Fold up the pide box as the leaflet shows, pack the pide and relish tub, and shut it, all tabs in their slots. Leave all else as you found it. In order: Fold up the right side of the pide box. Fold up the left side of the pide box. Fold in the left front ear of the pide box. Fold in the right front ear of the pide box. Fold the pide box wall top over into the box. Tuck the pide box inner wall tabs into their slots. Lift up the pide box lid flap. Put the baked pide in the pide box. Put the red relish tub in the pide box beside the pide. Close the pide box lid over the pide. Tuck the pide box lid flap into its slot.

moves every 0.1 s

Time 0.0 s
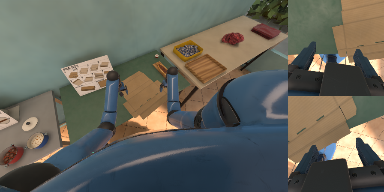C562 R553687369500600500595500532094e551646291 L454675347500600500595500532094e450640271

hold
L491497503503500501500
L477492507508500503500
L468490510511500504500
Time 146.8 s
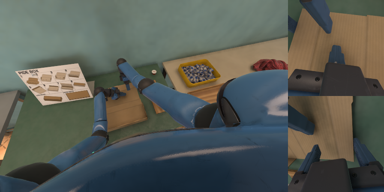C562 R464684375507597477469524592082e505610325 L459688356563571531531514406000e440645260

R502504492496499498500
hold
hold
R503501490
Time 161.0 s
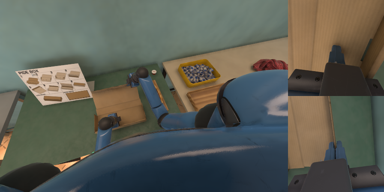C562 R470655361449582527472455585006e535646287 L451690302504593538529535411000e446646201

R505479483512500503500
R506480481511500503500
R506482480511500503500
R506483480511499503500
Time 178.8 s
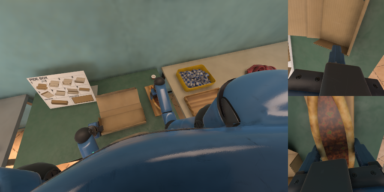C562 R529696352500600500594500535080e547650275 L424682283493594533526534410000e466642195

R499485479500490500500
R498487476501488500500
R497492477500488500500
R497495478500489500500
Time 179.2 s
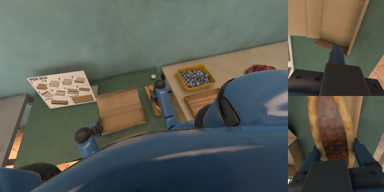C562 R528691343500600501586500550080e548651268 L424682283493594533526534410000e466642195

R497496480500489500500 L500500500
R497497482500488500500
R495498483500488500500
R493499484499489500500
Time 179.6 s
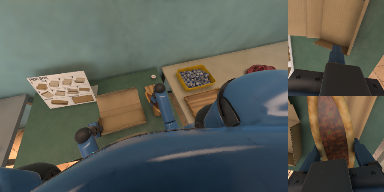C562 R527690335500600501576500565080e551651260 L424682283493594533526534410000e466642195

R491499485499489500500
R491499486500488500500
R491498487500488500500
R489499488500488500500
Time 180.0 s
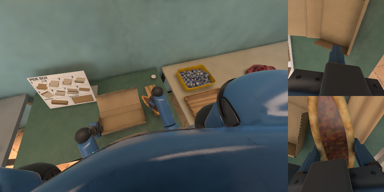C562 R523689328500600500563500578080e552651256 L424682283493594533526534410000e466642195

R487499489500488500500
R486499489500489500500
R485500489500489500500
R484500490500488500500
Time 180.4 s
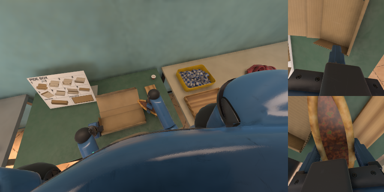C562 R517690323500600501548499588080e554650255 L424682283493594533526534410000e466642195

R483499491500488500500
R480499491500488500500
R477499490499488500500
R475500490499488500500
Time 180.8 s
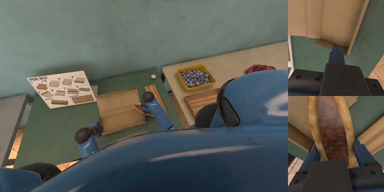C562 R508690319501600501530499595080e554651257 L424682283493594533526534410000e466642195

R475500491500488501500
R476500492500489501500
R476500492500489500500
R475499492500489500500
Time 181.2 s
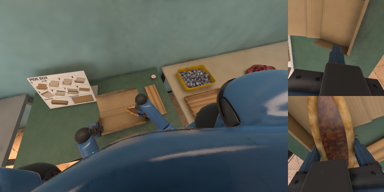C562 R496690315500600501512499599080e552651260 L424682283493594533526534410000e466642195

R474499491500489500500
R473499491500489500500
R472499491500489501500
R471498491500490501500
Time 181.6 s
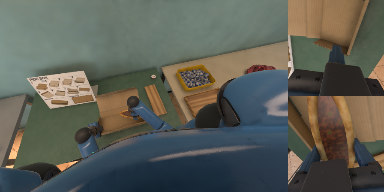C562 R484690311500600501495499600080e547651265 L424682283493594533526534410000e466642195

R471499491500491500500
R471499492500492500500
R471500492499492500500
R472500492499493500500
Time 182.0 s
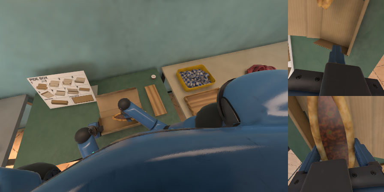C562 R471690307501600501482499598080e539650269 L424682283493594533526534410000e466642195

R472500493500494501500
R472499493500495501500
R473499492500496500500
R473502492500497500500
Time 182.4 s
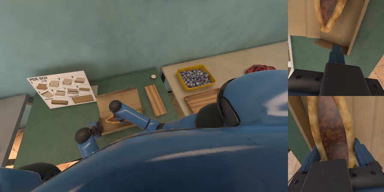C562 R459691304501600501474499597080e530648271 L424682283493594533526534410000e466642195

R475504493
R485503496
hold
hold
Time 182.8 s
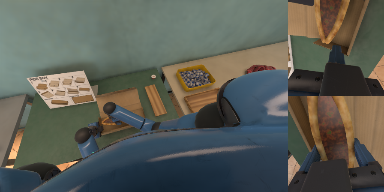C562 R452692302501600501473500596080e525647272 L424682283493594533526534410000e467642195

hold
hold
hold
R498506499
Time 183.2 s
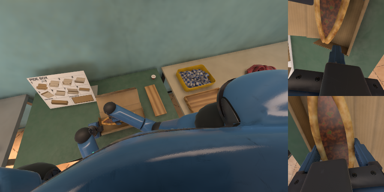C562 R452692302500600501473499596080e525647272 L424682283493594533526534410000e466642195

R497513499
R498518499
R498521500
R498522500
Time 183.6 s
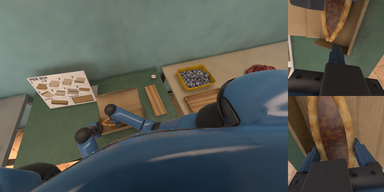C562 R451700302501600501473500596080e525647272 L424682283493594533526534410000e466642195

R498519501
R499514501
R500509500
R500506499
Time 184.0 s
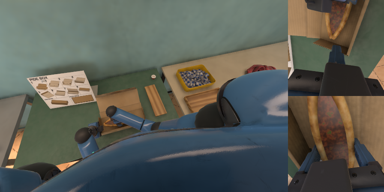C562 R450707302500600501473500596080e524647272 L424682283493594533526534410000e466642195

R500504499
hold
hold
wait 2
R500501500500500500508
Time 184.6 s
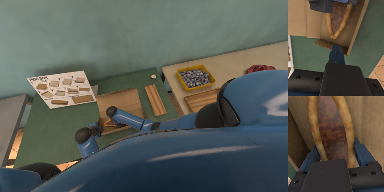C562 R450709302500600501473499596080e524647272 L424682283493594533526534410000e466642195

hold
hold
hold
hold
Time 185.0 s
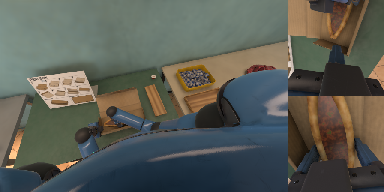C562 R450709302500600501473499596088e524647272 L424682283493594533526534410000e466642195

hold
R500500500500500500505
R500499500
R501498500
